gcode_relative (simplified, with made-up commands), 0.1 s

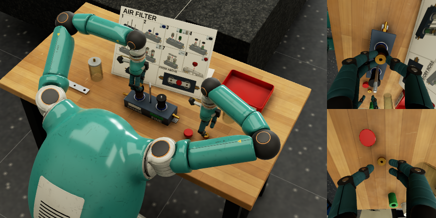R 385 -252 896, 0 0 -100, 100 0 0, 33, tips 0 -26 146, 12 24 147, -12 25 147. L 397 59 965, 0 -1 -100, 99 16 0, 13, tips 0 16 144, 12 -15 145, -12 -14 145. Base. Camera -653 -660 2337, 55 32 -77, 50 -86 0

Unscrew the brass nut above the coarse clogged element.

T1 G91 G1 X0.0 Y0.0 Z0.0 A0.0 B0.0 C0.0 S33.1
T2 G91 G1 X0.1 Y0.5 Z0.0 A-0.1 B0.0 C12.5 S0.0
T2 M100 (thumb) 0.0 14.4 11.8
T2 M100 (index) 0.0 -12.4 7.4
T2 M100 (middle) 0.0 -11.9 7.3
